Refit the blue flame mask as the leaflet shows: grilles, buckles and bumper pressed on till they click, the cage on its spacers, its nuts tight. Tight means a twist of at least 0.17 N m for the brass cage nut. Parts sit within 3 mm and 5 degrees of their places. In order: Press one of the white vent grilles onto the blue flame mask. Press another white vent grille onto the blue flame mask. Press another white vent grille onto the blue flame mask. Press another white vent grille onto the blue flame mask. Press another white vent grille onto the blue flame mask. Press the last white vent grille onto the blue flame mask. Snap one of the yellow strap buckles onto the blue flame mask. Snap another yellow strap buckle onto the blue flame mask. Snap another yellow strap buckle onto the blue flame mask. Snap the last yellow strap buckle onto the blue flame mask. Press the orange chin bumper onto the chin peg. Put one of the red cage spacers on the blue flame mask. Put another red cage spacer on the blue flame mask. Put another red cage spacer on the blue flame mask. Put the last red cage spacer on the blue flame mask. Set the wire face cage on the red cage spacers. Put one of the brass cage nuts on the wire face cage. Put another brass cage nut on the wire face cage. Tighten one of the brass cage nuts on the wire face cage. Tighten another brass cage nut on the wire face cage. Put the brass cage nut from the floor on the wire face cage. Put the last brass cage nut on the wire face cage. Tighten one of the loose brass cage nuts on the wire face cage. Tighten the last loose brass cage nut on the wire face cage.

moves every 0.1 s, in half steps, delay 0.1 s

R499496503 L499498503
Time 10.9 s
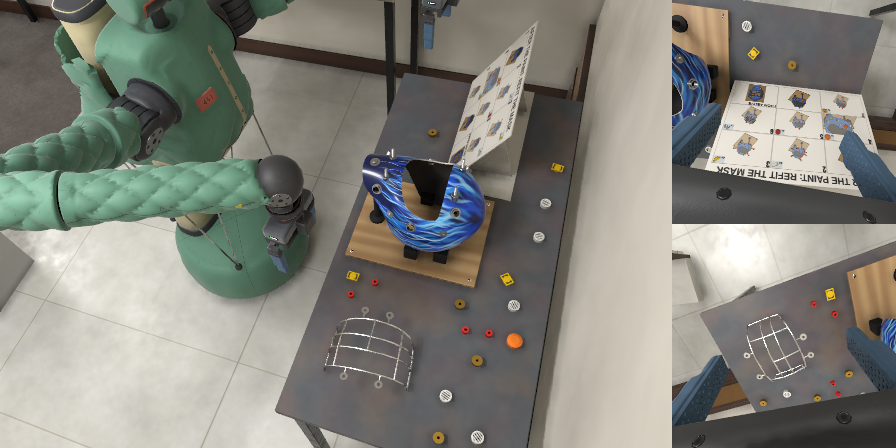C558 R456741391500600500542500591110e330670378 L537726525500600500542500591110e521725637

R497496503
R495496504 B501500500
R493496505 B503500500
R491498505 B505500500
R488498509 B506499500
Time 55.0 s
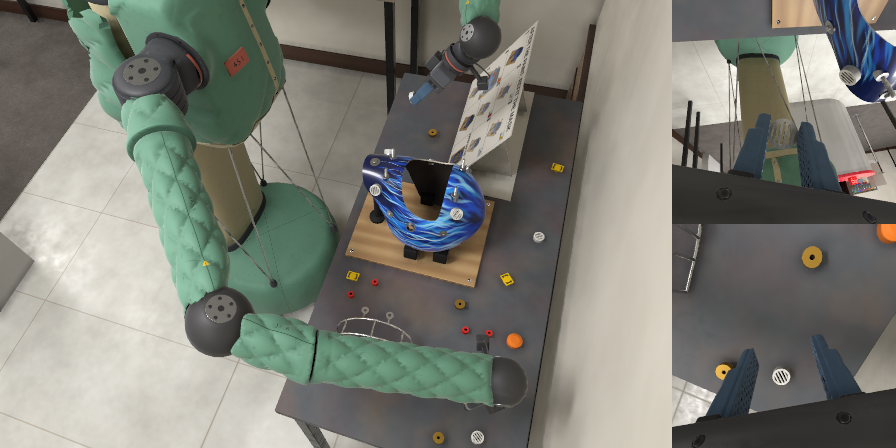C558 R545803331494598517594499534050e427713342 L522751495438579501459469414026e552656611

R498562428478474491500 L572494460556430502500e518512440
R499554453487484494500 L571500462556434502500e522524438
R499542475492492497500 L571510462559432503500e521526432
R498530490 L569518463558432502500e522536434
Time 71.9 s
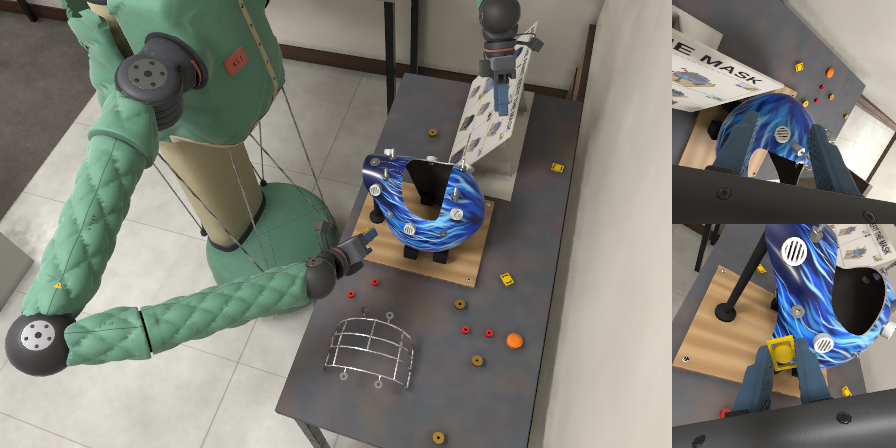C558 R491778418551546573572431494021e351716335 L570750479505581441497441419046e549671631

R523506534520506501500 L554470495529556453500e512468442
R518504530 L558472495530558455500e512472442
R508500516502500499500e520522501 L561484498532560460500e514482441
L567496502535566461500e516490441
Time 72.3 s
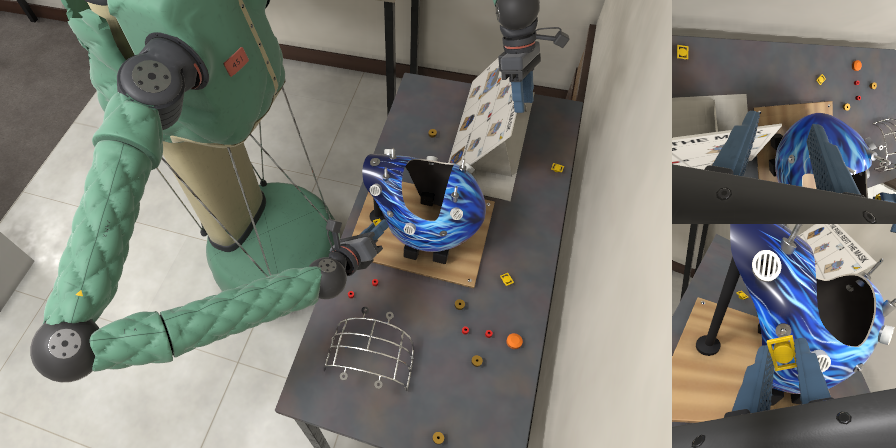C558 R498779425555531577571434476021e358722335 L584743476516589457440474424046e551663621

L566512505536568465500e519502442
R499496503 L563528508536570470500e519510444
L559544514535576474500e520520450
L549554518534578477500e520528456
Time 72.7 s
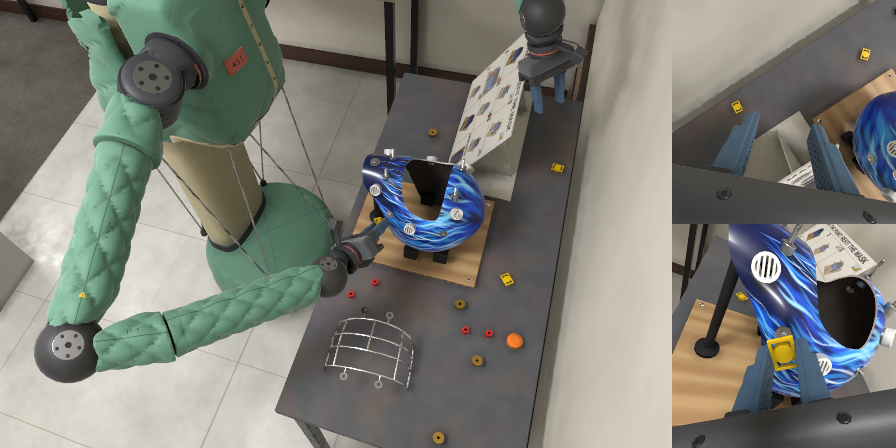C558 R499779426555531578571434476021e358724335 L598746477521594472408510462046e554662611

L541562523533580481500e519534461
L534568523531582486500e520542463
L531574525529586491500e521550464
L526576524526586495500e520552467
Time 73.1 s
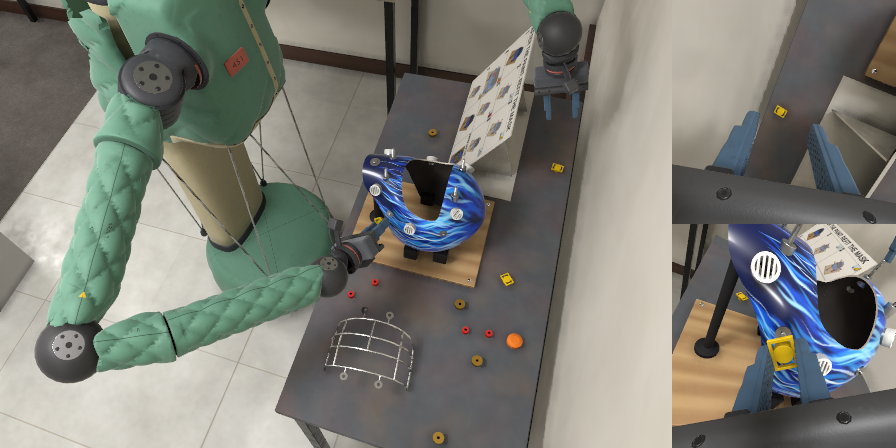C558 R499780426555531578571434476021e358724335 L607758480521596482404524517046e557667605

L524578525523586498500e518554470
L523578526522588500500
L522578524520588503500
L523584521517590504500
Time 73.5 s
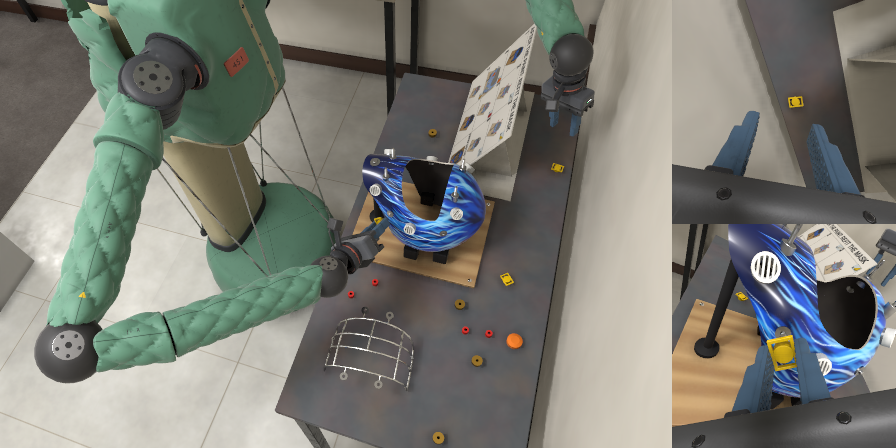C558 R499779426555531578571434476021e358723335 L614777485513599489442516580046e560677601

L522584519515588505500
L520588520512588504500e513566456
L520596520510582505500
L520602518508572505500
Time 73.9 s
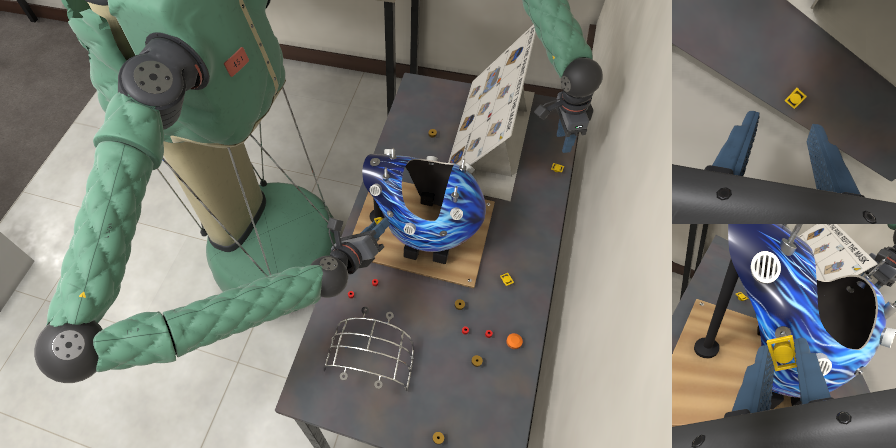C558 R499780426555531578571434476021e358724335 L619796489504600495505504600046e563691596

L515596516506550504500
L509578512503528501500
L503552507
L500532506499504498500
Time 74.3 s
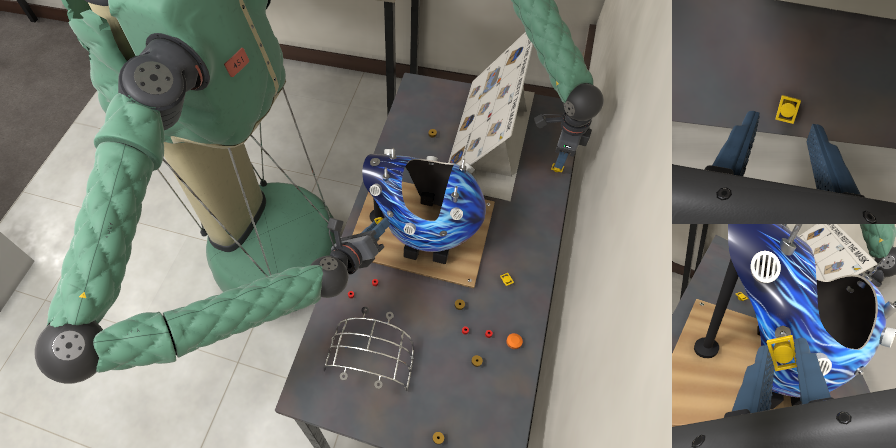C558 R499780426555531578571434476021e358724335 L622815492499600499540501591046e564704590

L501514504
hold
hold
hold
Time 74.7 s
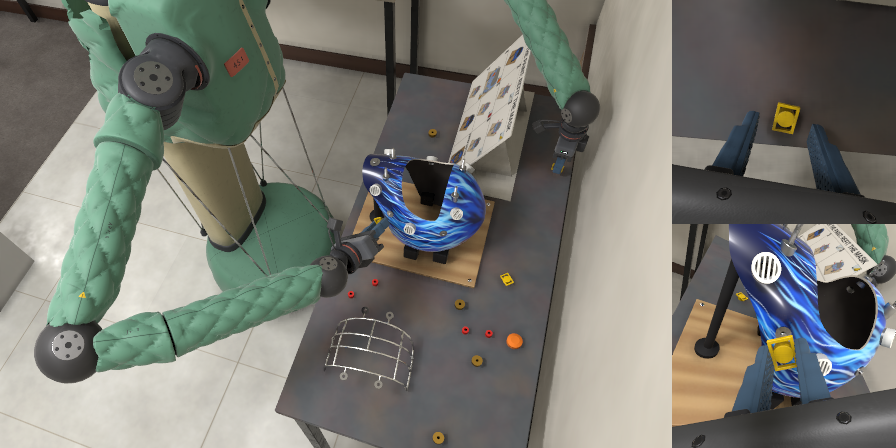C558 R499779426555531578571434476021e358724335 L623822492500600499544501590046e564707590

hold
hold
R500496504
hold
R500498504
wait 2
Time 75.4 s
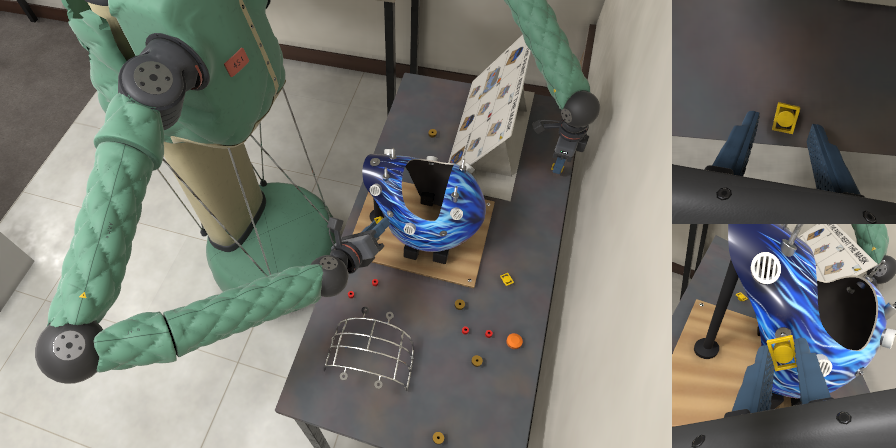C558 R499780426555531578571434476021e358724335 L623822492500600499544501590046e564707590

R509504518
R518510532e539536502
R520510531e537534501
R515506522e534518500
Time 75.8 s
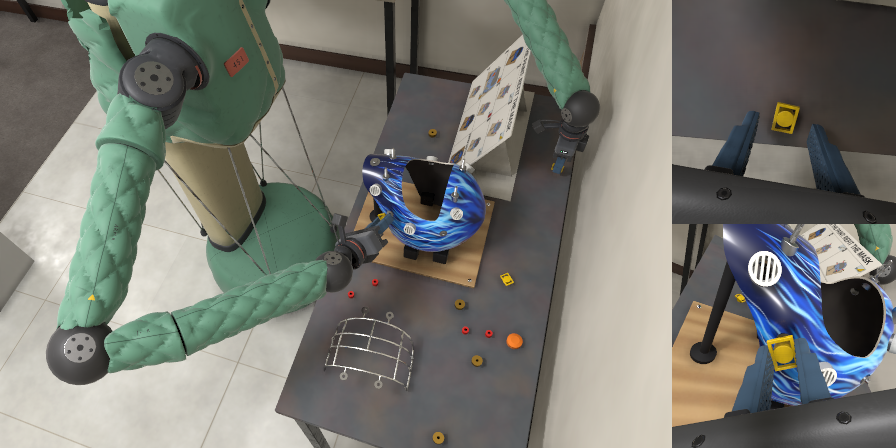C558 R501781430554531578572434476021e361727335 L623821493500600499544501590046e564707590

R509502518e528514500
R506502517e526514501
R504500511
R504500511
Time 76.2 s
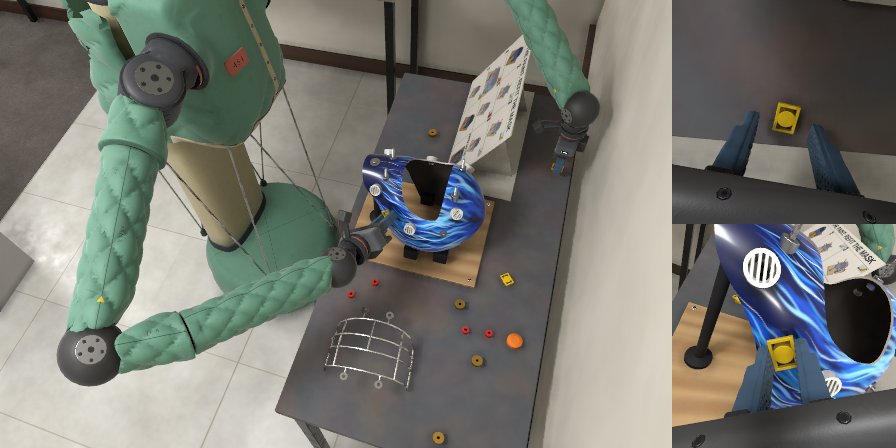C558 R503782433555531578571434476021e365729335 L623821492500600499544501590046e564707589

hold
hold
R501498508 L500514504
R500498506 L498528505
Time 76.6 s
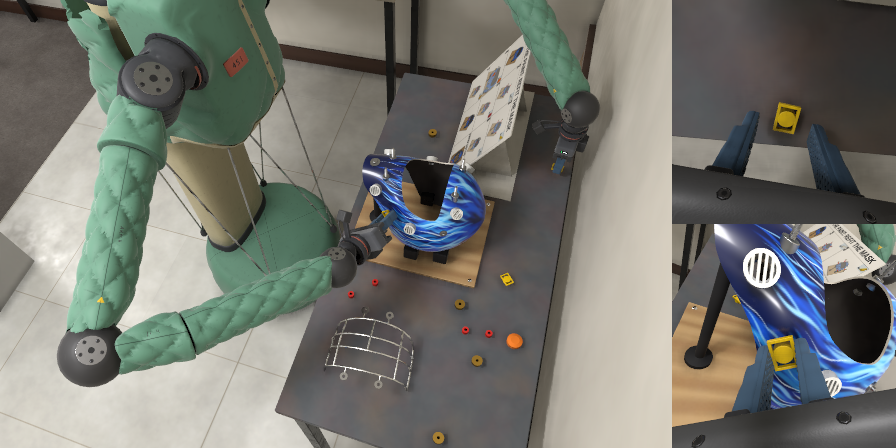C558 R503782433555531578571434476021e365729335 L623822492500600499544501590046e564707589

L498526505
R500498506500500500515 L499514503500500500460
R500498506500500500509 L498506501500500500460
L498500501500500500460
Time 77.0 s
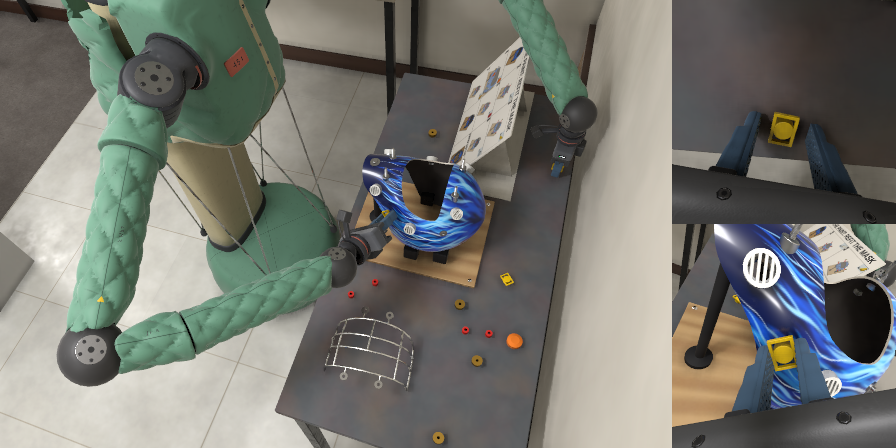C558 R503782433555531578571434476021e365729335 L623827493500600499544501590031e564710589

L499496503500500500479
hold
hold
R497496499 L498492501e501502480
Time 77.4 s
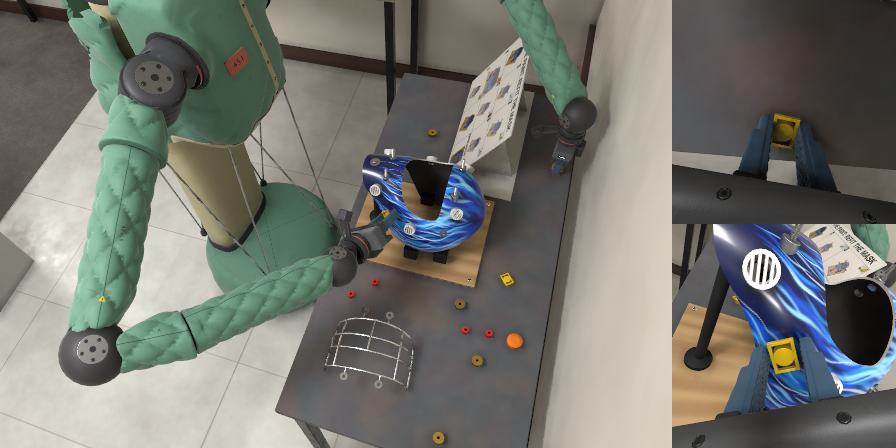C558 R504782433555531578572434476030e365729335 L623827493500600500544501590021e564711588

R489492489 L498470501500498500500
R480486475499500498512 L497442499499494498500
R468476450495500498500 L494410496493480498500
R464468426490498497524 L489390493487464500500
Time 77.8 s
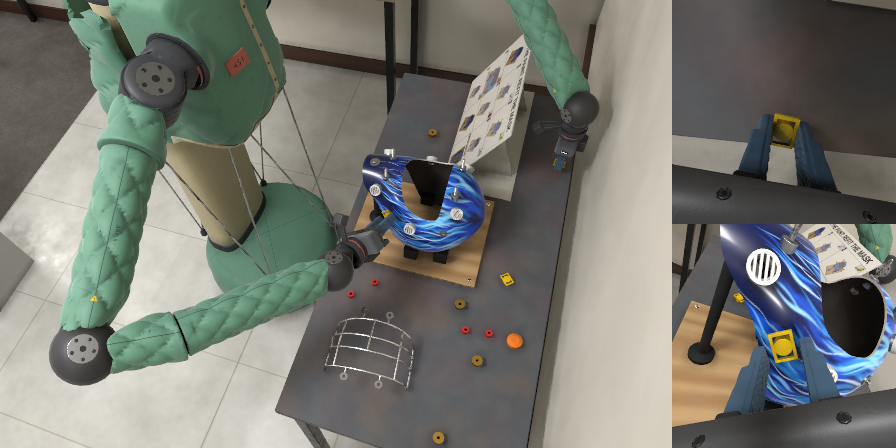C558 R501781429555531578571434476030e362728335 L622819492501600499540501592021e564706589

R481464411476490492500 L485384489482446503500e496458534
R510470407458484486500 L481396484477432507500e495464532
R549478413449480485500 L481404477474428510500e493470533
R576488429446476486500 L477408472473428512500e491472533
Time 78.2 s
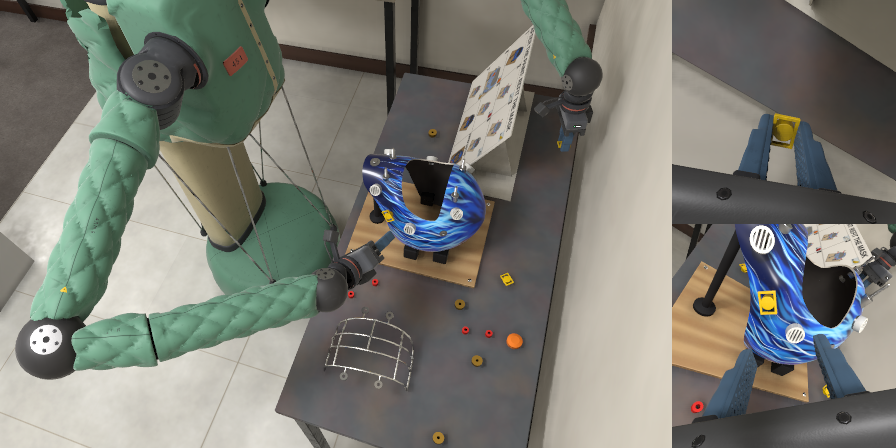C558 R498775411552541574568427493054e352719336 L619798490502599487504513599021e562694600

R591494446446472486500 L473406469472428517500e492472529
R597498457446470486500e622502490 L466406468472430521500e491472527
R598506472448468487500e635502496 L462408467473432525500
R600512482449466489500e642502502 L459408464472432528500
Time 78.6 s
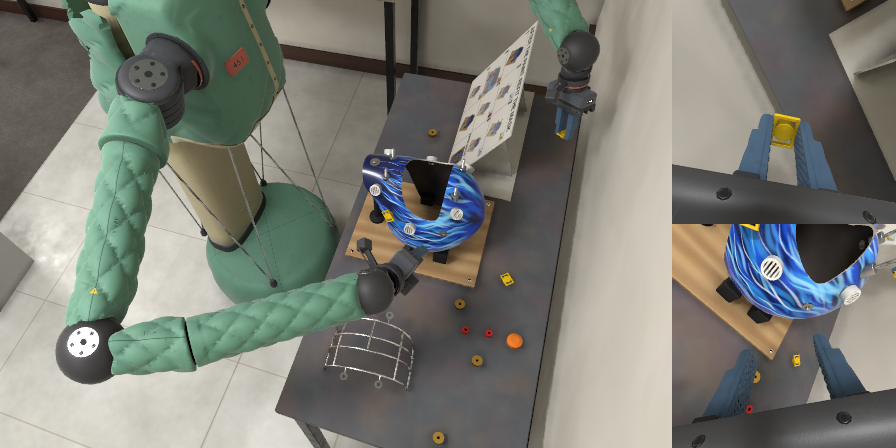C558 R519774397543566561555427541054e370719333 L613776482502594466445529578021e560686609

R600524492450464493500 L458414462473432531500
R602530504451460495500 L457416459473434536500
R600538516452458497500 L450420459474436540500
R595548524455456500500e657502537 L442424464476438543500e495478504
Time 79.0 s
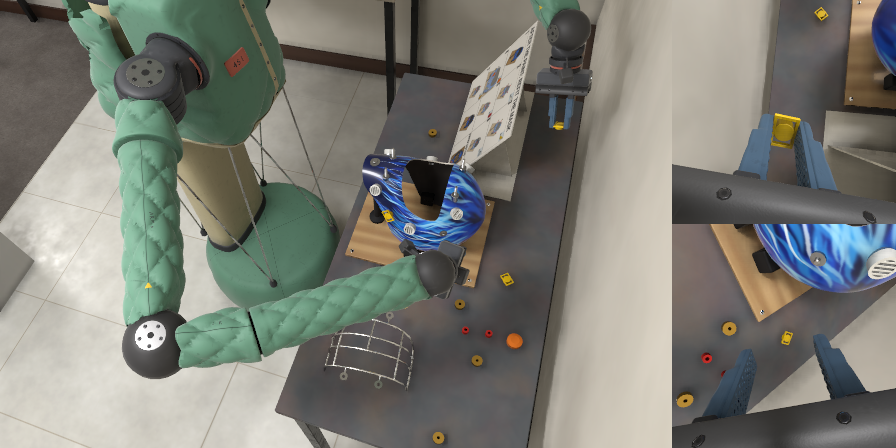C558 R541780395531584545534446577054e399719335 L604758473502586449409522535021e557680615

R592552534456454502500 L429428469476438550500e493476509
R585556538456452504500 L419442477477440553500e492478512
R577562539460452507500 L411464491479442553500e490486519
R572574539460450508500 L402478501479442557500e488486524
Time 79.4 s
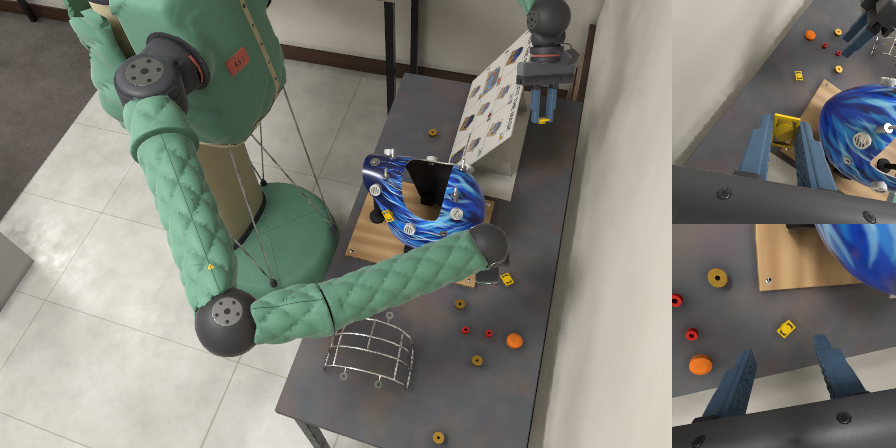C558 R558790400519594528508470595054e429718343 L591746467498578437400493494021e554672619

R561580532466452511500 L404498513480446561500e488494530
R549586528469454514500 L407512520483448562500e489498528
R536586523476462511500 L408526528484446566500
R522574513485476506500 L413532531484450566500
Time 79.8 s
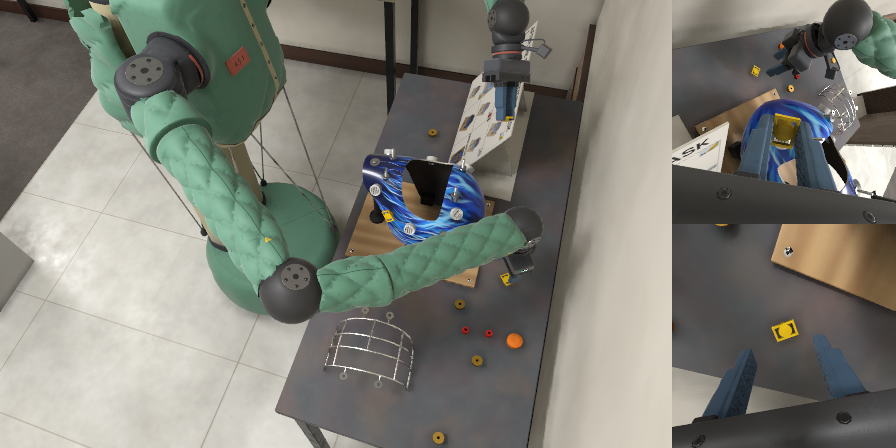C558 R573810407502600505471496595054e455720358 L568746469495565424429444457021e549667628

R506556504493490503500 L416536532484452566500
R500536504 L418540533486454570500
R498518501 L417546535486456571500
L421548534486460570500
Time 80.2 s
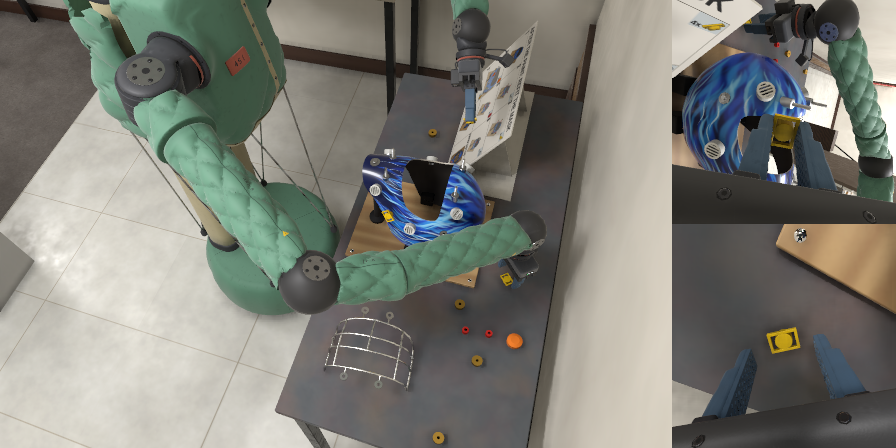C558 R575821408500600500464500593054e462726364 L551755477495552415485415449021e546662633

R498498501500498500500 L420548532484462572500
L422548532484464570500
R498498501 L428544525485472561500e496632551
L432542519487480552500e493622543
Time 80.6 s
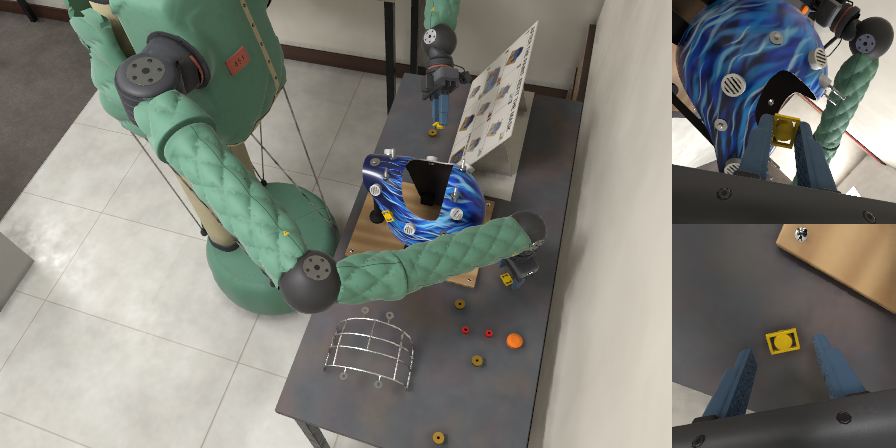C558 R575822408500600500463500593054e462726365 L535766484496540408543418462021e545679643

L435540514491484544500e489618534
L438542504492486531500e497600516
L440542495494492519500e507576491
L460530485495496510500e515548477
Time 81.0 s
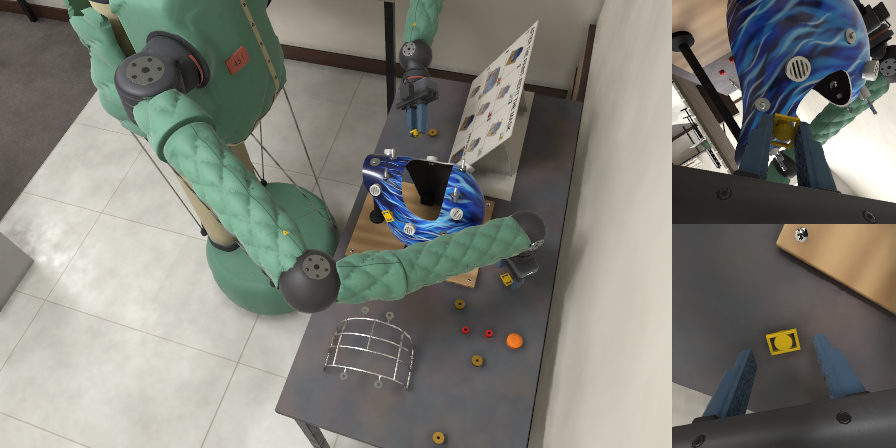C558 R575822408500600500463500593054e462727365 L522776487496532405569432474021e544700650

L478518481e518528468
L488508485e513516478
L495500493e506510487
Re512500510 Le501506497
